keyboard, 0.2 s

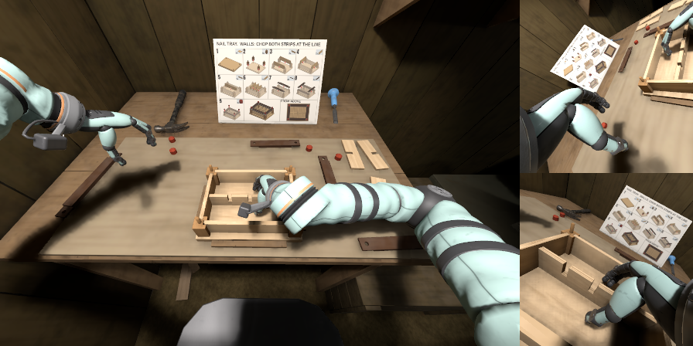R -6 407 246, -33 94 5, 1 -5 100, 56, tips 13 5 105, 20 73 106, 6 73 105. L -277 280 295, 1 100 0, -51 0 -86, 60, tips 13 -3 105, 20 -76 105, 6 -76 105. Base. Head 1 42. Camera 463, 0 77 63, 100 0 0

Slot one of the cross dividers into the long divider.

R> r23 x1
